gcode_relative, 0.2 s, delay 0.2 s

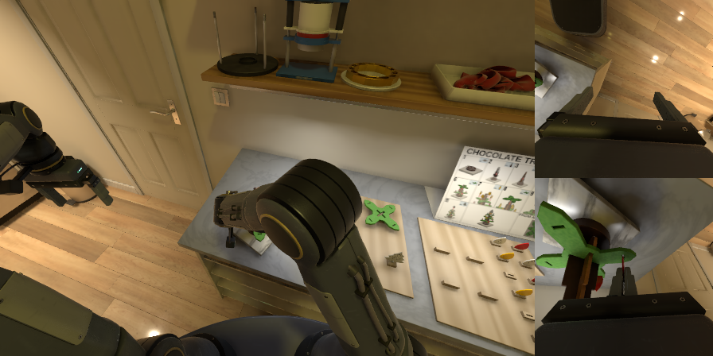R 486 97 984, 57 4 -82, -7 100 0, 2. L 400 464 1164, 0 0 -100, 0 100 0, 110. Base. Camera 54 0 1585, 70 -2 -71, -3 -100 0

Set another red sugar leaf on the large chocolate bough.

T1 G91 G1 X-0.2 Y0.1 Z-1.6 A0.0 B0.0 C0.0 S3.5
